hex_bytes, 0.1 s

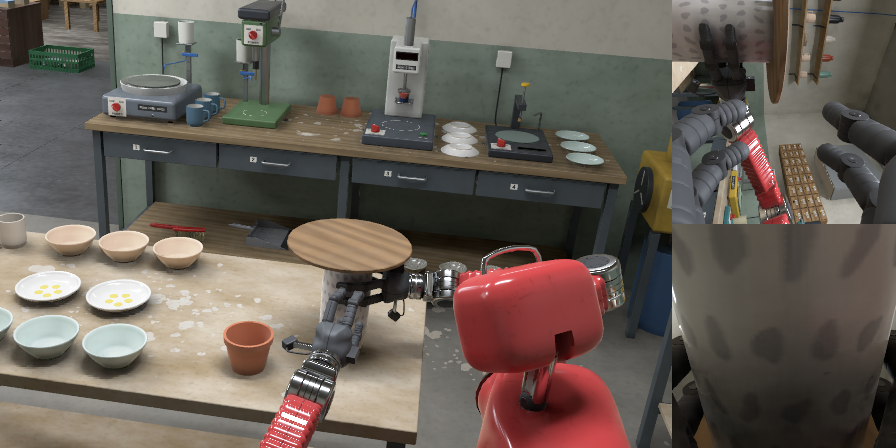R 65 780 1528, -100 0 7, -7 0 -100, 101, tips 19 -56 147, 18 61 147, -18 61 147, -18 -55 147. L 70 708 1261, 29 -17 94, -5 -99 -16, 55, tips 18 36 147, 18 -36 146, -18 -36 146, -18 35 146. Camera 963, 2 39 92, 100 -6 0

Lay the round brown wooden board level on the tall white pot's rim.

8027428E08408018035118008008008008008008008008008008008008008008008008008008FF800800800800800800800800800800800800
